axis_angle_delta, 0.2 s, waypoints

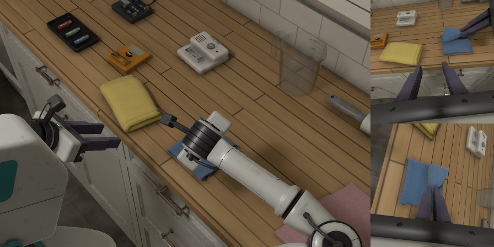R 480 -295 77, 62 0 -78, 63 -59 50, 6. L 436 -68 140, 58 -50 -65, -66 -76 0, 50. Camera -299 -338 1033, 66 8 -75, 8 -100 -3

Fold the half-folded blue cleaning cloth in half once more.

right position: -1.2 1.0 -2.2; rotation: 0.18 0.80 0.57 0.2; gripper: 0.5
left position: 0.0 0.0 0.0
